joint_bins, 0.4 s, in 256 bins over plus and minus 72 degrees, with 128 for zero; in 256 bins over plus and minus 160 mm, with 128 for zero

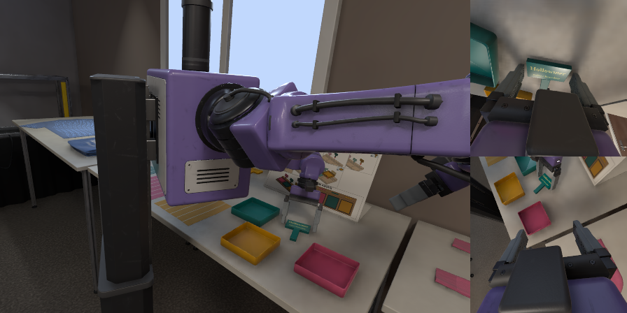R joints 128 70 45 98 -12 -88 -61, 470 -278 246, -11 63 -77, 99 17 0, 94. L joints 47 23 113 90 36 107 -113, 426 11 18, -25 -23 -94, 68 -73 0, 94. Torso joints 785. Base. Camera -112 -601 473, 40 87 -29, 92 -40 8

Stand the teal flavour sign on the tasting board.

128 128 128 128 128 128 128 255 128 128 128 128 128 128 128 255 128 128 128 128
